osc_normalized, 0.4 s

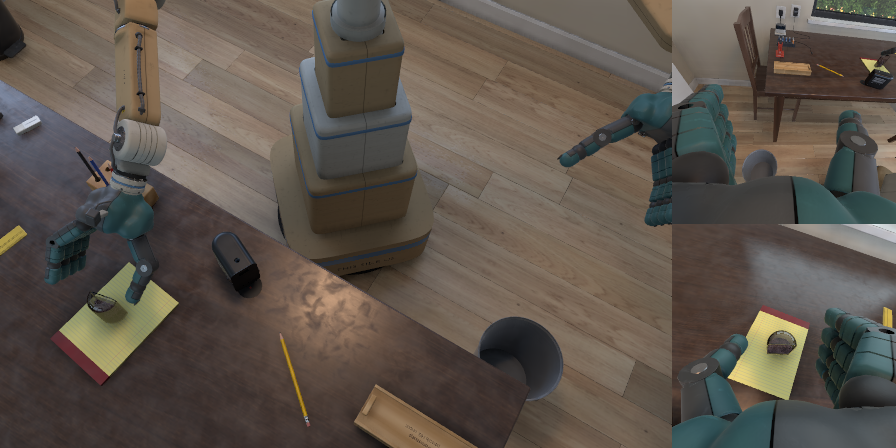R 496 -614 134, 61 -50 -62, -53 -84 15, 108, tips 0 -68 180, 43 66 184, 14 66 184, -14 66 184, -43 66 184. L 576 335 249, 59 -70 -40, -73 -68 11, 156, tips 0 97 180, 43 -93 183, 14 -93 183, -14 -93 183, -43 -93 183. Camera 975 -281 1109, -45 11 -89, 23 97 0

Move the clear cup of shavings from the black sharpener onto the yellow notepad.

[-0.150, 0.119, 0.304, 0.000, 0.000, 0.000, -0.40, 0.000, 0.000, 0.000, 0.000, 0.000, 0.000, 0.000, 0.000, 0.000, 0.000, 0.000, 0.000, 0.000, 0.000, 0.000, 0.000, 0.000, 0.000, 0.000, 0.000, 0.000, -1.00, 0.000, 0.000, 0.000, 0.000, 0.000, 0.000, 0.000, 0.000, 0.000, 0.000, 0.000, 0.000, 0.000, 0.000, 0.000]
